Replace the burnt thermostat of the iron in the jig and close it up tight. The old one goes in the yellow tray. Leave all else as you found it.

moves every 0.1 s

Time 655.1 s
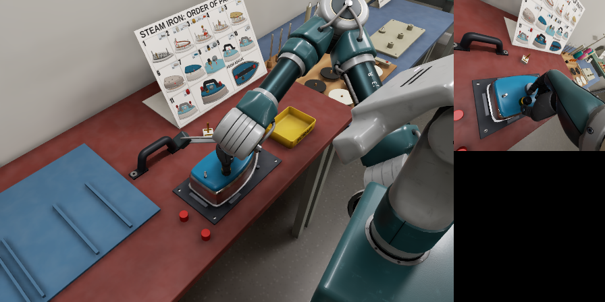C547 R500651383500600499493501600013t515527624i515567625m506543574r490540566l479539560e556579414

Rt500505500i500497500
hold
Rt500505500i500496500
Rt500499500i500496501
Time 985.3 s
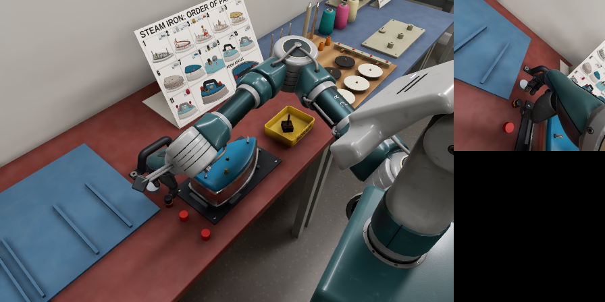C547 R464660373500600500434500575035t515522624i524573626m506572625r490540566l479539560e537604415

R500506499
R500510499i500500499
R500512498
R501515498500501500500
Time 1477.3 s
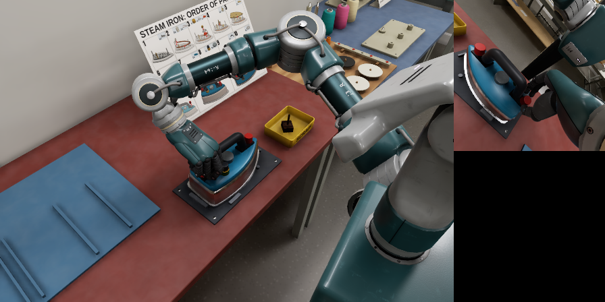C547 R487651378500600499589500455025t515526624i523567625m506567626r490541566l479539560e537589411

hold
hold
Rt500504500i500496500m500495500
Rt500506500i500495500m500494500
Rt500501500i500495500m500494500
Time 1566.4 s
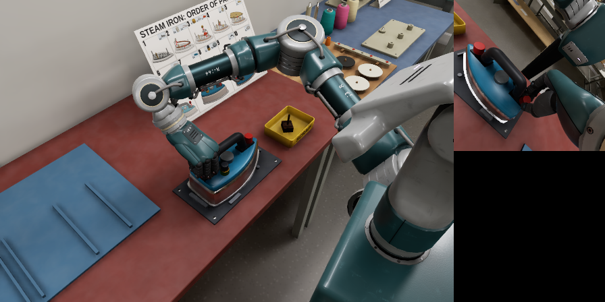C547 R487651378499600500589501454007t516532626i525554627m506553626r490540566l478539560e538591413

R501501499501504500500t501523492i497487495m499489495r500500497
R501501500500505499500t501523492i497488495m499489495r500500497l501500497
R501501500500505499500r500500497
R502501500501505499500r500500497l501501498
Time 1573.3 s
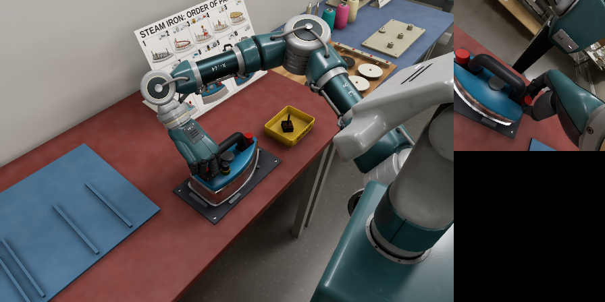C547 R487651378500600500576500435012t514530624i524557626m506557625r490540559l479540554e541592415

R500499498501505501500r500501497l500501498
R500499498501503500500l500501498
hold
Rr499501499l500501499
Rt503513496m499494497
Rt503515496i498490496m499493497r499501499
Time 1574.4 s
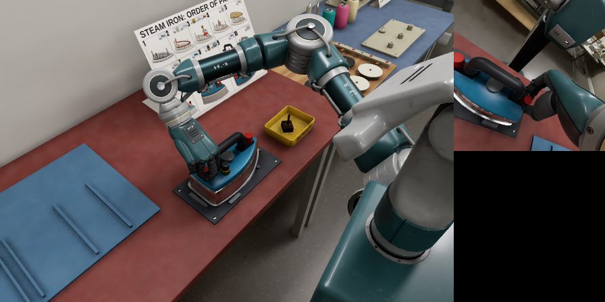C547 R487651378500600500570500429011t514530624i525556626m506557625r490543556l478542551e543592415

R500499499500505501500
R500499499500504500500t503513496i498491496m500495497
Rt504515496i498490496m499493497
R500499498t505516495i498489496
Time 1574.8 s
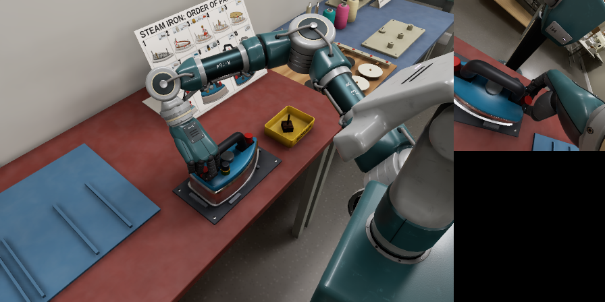C547 R487651378500600500567500425011t513530624i525556625m506557625r490543556l478542551e544592416

hold
Rt505516495m500493497
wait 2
R500499499500502500500
R500499499500505500500
R500499498500506500500e504497501
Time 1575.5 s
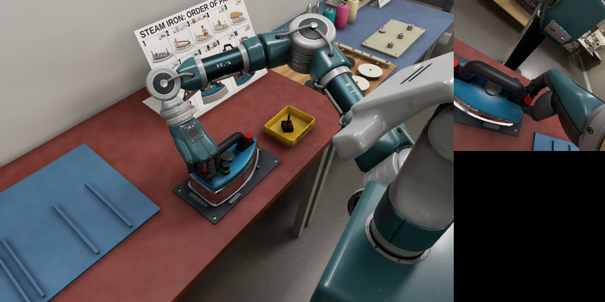C547 R487651378500600500564500423011t513530624i525555626m506557625r490543556l478542551e545592416

R500499498501506500500
hold
Rt507516495i496489495
hold
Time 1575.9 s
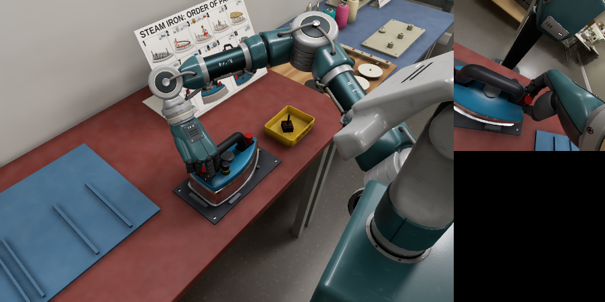C547 R487651378500600501560500420011t513530624i525555626m506557625r490543556l478542551e545591416

hold
R500499498500503501500
R500499498500505501500
R500499498500506500500
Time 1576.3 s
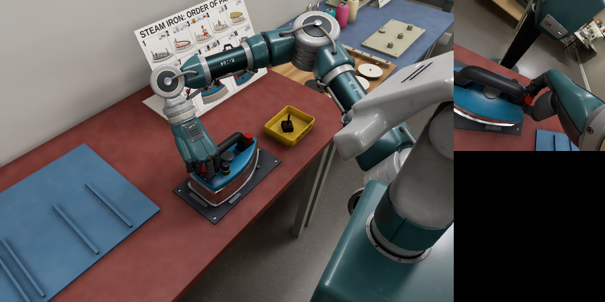C547 R487651378499600500558501418011t512530624i524555625m506557625r490543556l478542551e547591417

R500499498500506500500
R500499498500504500500t509517495m500494497
hold
hold
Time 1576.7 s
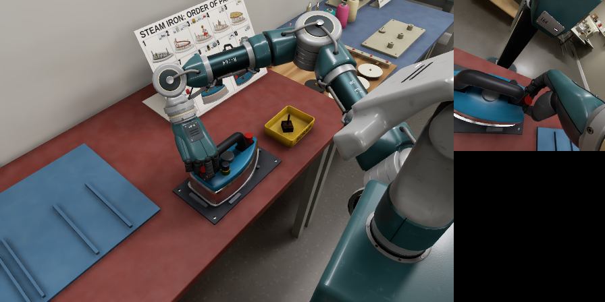C547 R487651378500600500553500415011t512530624i524555625m507557625r490543556l478542551e548591417

R500499498500503500500
R500499498500506500500
R500499498500506501500t510518494
R500499499500506501500
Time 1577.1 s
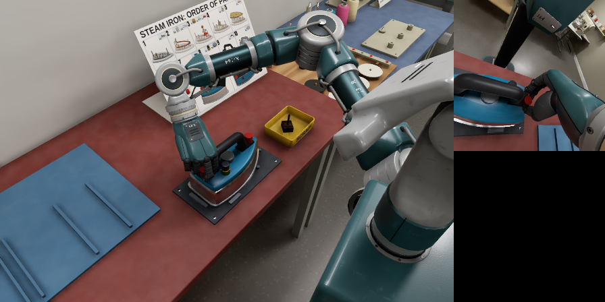C547 R487651378499600500548501412012t512530624i524555625m507557625r490543556l478542551e549591418

hold
Rt512517494i497488495
R500499498
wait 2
R500499498500503500500
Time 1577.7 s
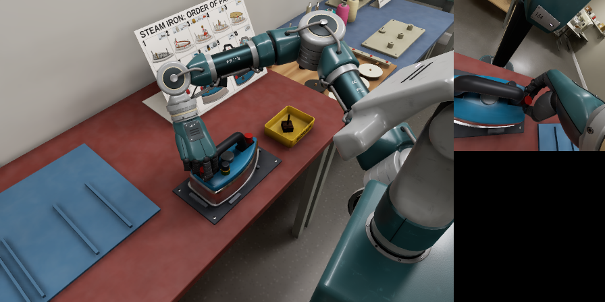C547 R487651378499600500546500411012t512530623i525555625m507557625r490543556l478542551e550591418

R500499498500506500500
R500498499501507500500
R500499499501506500500
R500499499500504500500
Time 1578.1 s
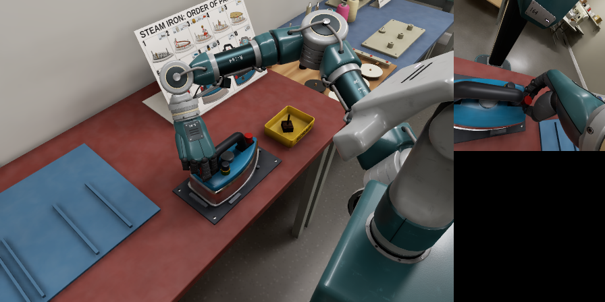C547 R487651378500600501538501408012t512530623i525555625m507557625r490543556l478542551e551591418

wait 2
Rt507509498i498493498m499497499
Rt500499500i500499500m500499500
Ri500501500m500501500
Rt501498500i500501500m500502500
Rt501498500i500502500m500502500
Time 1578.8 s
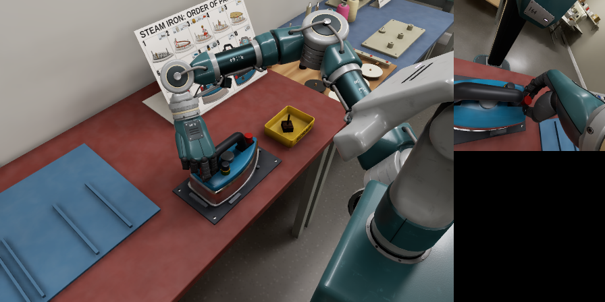C547 R487651378500600500537500407016t512527623i525558626m506560625r490543556l478542551e552591419

Rt501498500i500503500m500503500
Rt501495500i500511499m500508500r500498504l500499501
Rt502497501i499509500r500499503l500498505
Rt502500501i499506500r500498507l500499504
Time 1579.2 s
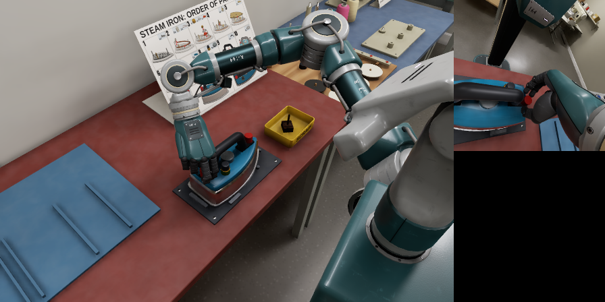C547 R487651378500600500537500407029t513523624i525567626m506567625r490542559l478540554e552591419

Rt502502501l500499502
Rr500500504l501498503
Rr500500502l501499503
Rr500500502l501499502
Rl500500501
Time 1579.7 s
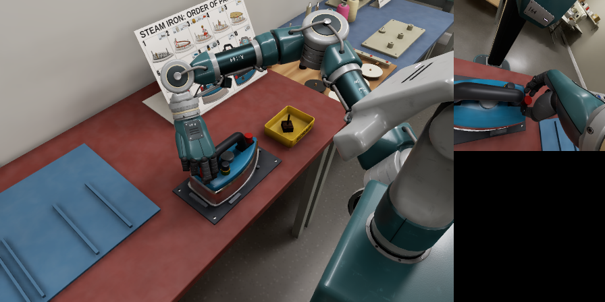C547 R487651378500600500537500407027t515525625i524568626m506568625r490541565l479538558e552591419

Rl500500501
hold
Rl500501501
R501496498t500495500i499505500m500505500e501504499
R501491498t500493500i499508500m500508500
R500484498
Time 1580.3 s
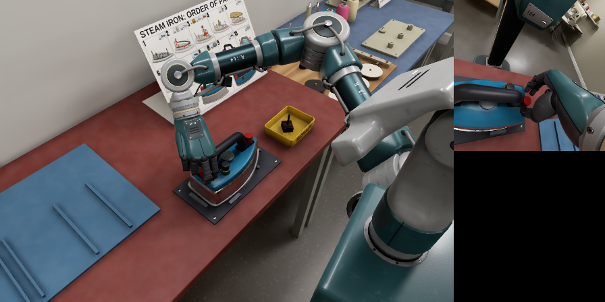C547 R487650378500600500537500407036t515521625i523572626m507572625r490541566l479539559e552592418

R500476498i500503500
R501471498
R501466498500499500500
R500463498500496500500
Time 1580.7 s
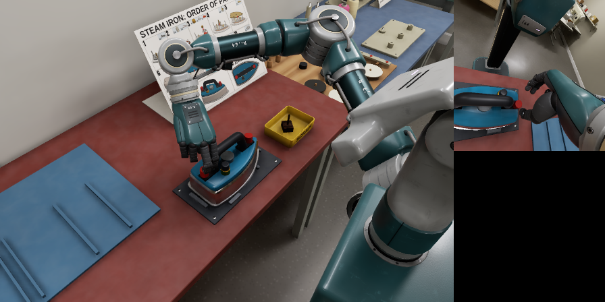C547 R487637378499600500538500407042t515519625i523575626m507576625r490541566l479539559e553588417

R500461497500494500500
R500461496500493500500
R500461495500492499500e491483489
R500464495501492499500
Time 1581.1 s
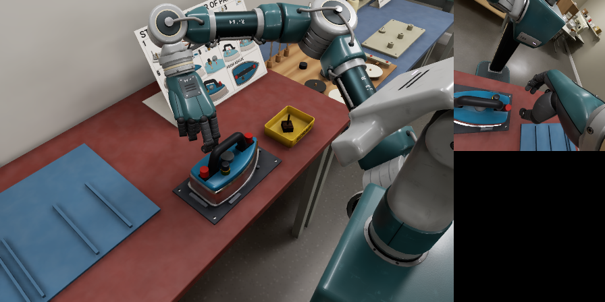C547 R487621377500600500547500412042t515519625i523575626m507576625r490541566l479539559e550581413

R499469495501492500500
R500476497500494500500
R501482498500496500500
R501489498
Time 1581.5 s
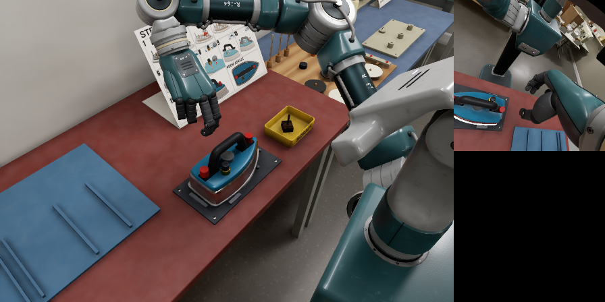C547 R487609376499600500555500416042t515519625i523575626m507576625r490541566l479539559e547577410

hold
hold
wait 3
R500500498500499500500
hold
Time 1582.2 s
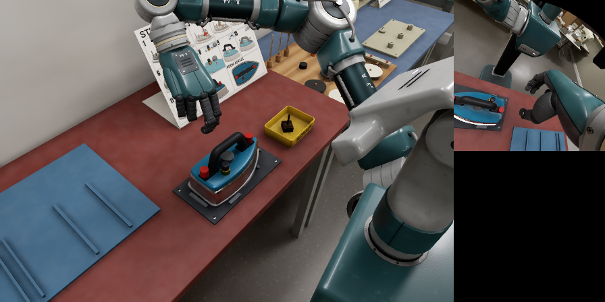C547 R487609376500600500556500417042t515519625i523575626m507576625r490541566l479539559e547576409

hold
hold
hold
hold
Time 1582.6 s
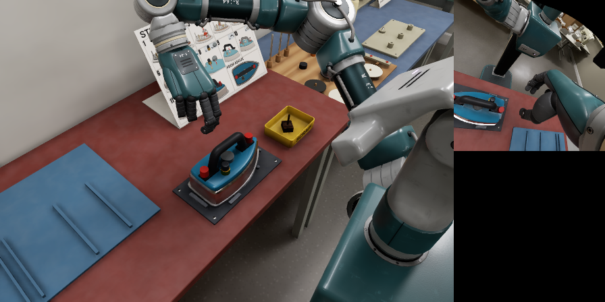C547 R487609376500600500556500417042t515519625i523575626m507576625r490541566l479539559e547576409

hold
hold
hold
hold
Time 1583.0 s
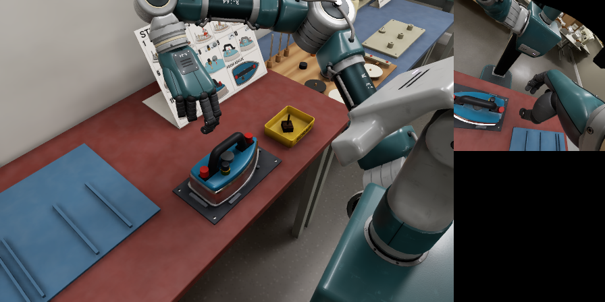C547 R487609376500600500556500417042t515519625i523575626m507576625r490541566l479539559e547576409

done
